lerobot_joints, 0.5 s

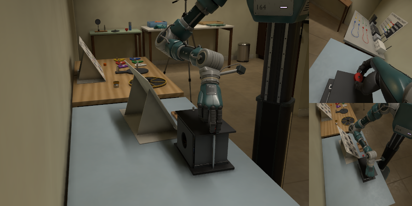R joints 20 43 -62 120 16 -58 37, 386 -32 166, 0 0 -100, 83 55 0, 22, tips 16 28 124, 23 66 125, 6 64 125, -10 43 56, -22 42 51. Torso joints 902. Base. Camera 1208 411 575, -72 -61 -33, -64 77 -2
{"j1.pos": 19.8, "j2.pos": 42.8, "j3.pos": -62.0, "j4.pos": 119.9, "j5.pos": 16.0, "j6.pos": -58.5, "j7.pos": 36.6, "grip.pos": 23, "thumb_x.pos": 16.2, "thumb_y.pos": 28.2, "thumb_z.pos": 124.1, "index_x.pos": 23.3, "index_y.pos": 66.0, "index_z.pos": 125.3, "middle_x.pos": 6.2, "middle_y.pos": 63.7, "middle_z.pos": 125.3, "ring_x.pos": -10.0, "ring_y.pos": 43.3, "ring_z.pos": 55.5, "little_x.pos": -21.8, "little_y.pos": 41.8, "little_z.pos": 51.1, "t1.pos": 901.5, "forward.pos": 0.0, "left.pos": 0.0, "turn_left.pos": 0.0}

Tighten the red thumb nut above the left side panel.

{"j1.pos": 5.6, "j2.pos": 15.4, "j3.pos": -50.8, "j4.pos": 114.0, "j5.pos": -23.4, "j6.pos": -101.1, "j7.pos": 79.2, "grip.pos": 7, "thumb_x.pos": 16.5, "thumb_y.pos": 44.6, "thumb_z.pos": 119.2, "index_x.pos": 22.0, "index_y.pos": 57.4, "index_z.pos": 123.1, "middle_x.pos": 6.2, "middle_y.pos": 54.8, "middle_z.pos": 121.7, "ring_x.pos": -10.2, "ring_y.pos": 43.7, "ring_z.pos": 55.3, "little_x.pos": -21.3, "little_y.pos": 41.8, "little_z.pos": 51.2, "t1.pos": 902.3, "forward.pos": 0.0, "left.pos": 0.0, "turn_left.pos": 0.0}
